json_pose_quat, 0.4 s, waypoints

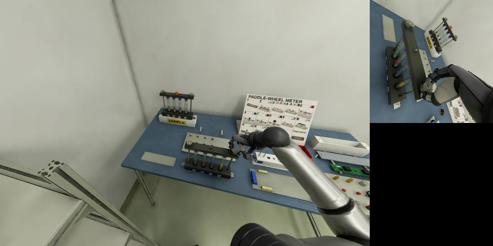R 352 -385 1056, 0 0 -100, 100 -4 0, 22, tips 12 21 104, 21 54 105, 7 56 106, -9 36 47. Base. Head -24 40. Camera 129 -38 1509, 70 -31 -64, -41 -91 0
{"arm": {"position": [0.352, -0.385, 1.056], "rotation": [0.000, 0.723, 0.691, 0.002], "gripper": 0.022, "thumb": [0.012, 0.021, 0.104], "index": [0.021, 0.054, 0.105], "middle": [0.007, 0.056, 0.106], "ring": [-0.009, 0.036, 0.047]}, "base": [0.000, 0.000, 0.000], "head": [-0.420, 0.696]}

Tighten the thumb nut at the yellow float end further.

{"arm": {"position": [0.351, -0.385, 1.056], "rotation": [0.000, 0.806, 0.592, 0.003], "gripper": 0.006, "thumb": [0.019, 0.052, 0.091], "index": [0.018, 0.040, 0.099], "middle": [0.004, 0.038, 0.098]}}
